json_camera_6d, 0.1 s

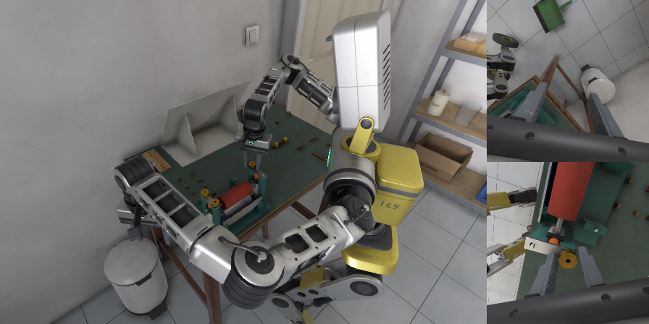R 31 7 952, -2 76 65, -95 -21 22, 31. L -217 183 680, -3 76 65, -99 -10 8, 60. Base. Camera 805, 2 -76 -65
{"right": {"position": [0.031, 0.007, 0.952], "rotation": [-0.298, 0.612, -0.733, -0.954, -0.207, 0.215], "gripper": 0.031}, "left": {"position": [-0.217, 0.183, 0.680], "rotation": [-0.125, 0.642, -0.757, -0.992, -0.101, 0.078], "gripper": 0.060}, "base": [0.000, 0.000, 0.000]}

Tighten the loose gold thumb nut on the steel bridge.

{"right": {"position": [0.030, 0.007, 0.952], "rotation": [0.185, 0.638, -0.748, -0.983, 0.106, -0.152], "gripper": 0.031}, "left": {"position": [-0.217, 0.183, 0.680], "rotation": [-0.124, 0.642, -0.757, -0.992, -0.100, 0.078], "gripper": 0.060}, "base": [0.000, 0.000, 0.000]}
